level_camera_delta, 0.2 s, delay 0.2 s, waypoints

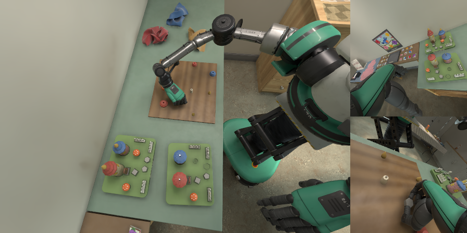R -7 783 422, 0 100 0, 75 0 -66, 9, tips 18 30 106, 18 63 108, 6 44 70, -10 40 62, -21 40 56. L 247 436 -27, 0 100 0, 92 0 39, 96, tips 15 12 123, 21 -106 124, 4 -106 125, -13 -107 122, -28 -104 102. Base. Camera 797, -3 92 39, 100 3 0

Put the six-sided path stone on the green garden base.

R514448464500491500491t500506498i501493497m500500495r500501495l500501497 L500499500 B500500500
